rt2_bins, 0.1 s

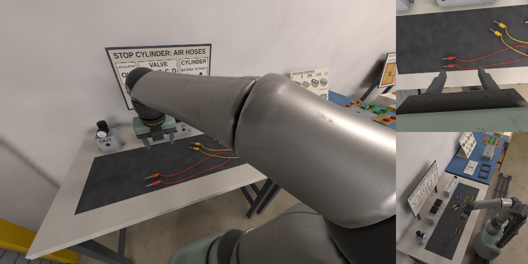R 375 142 1078, 25 1 -97, 2 -100 0, 70. Base. Head -18 39. Camera 14 123 1398, 74 -25 -63, -32 -95 0

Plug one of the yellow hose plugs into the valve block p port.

0 132 122 123 128 126 135 93 128 128 128 128 128
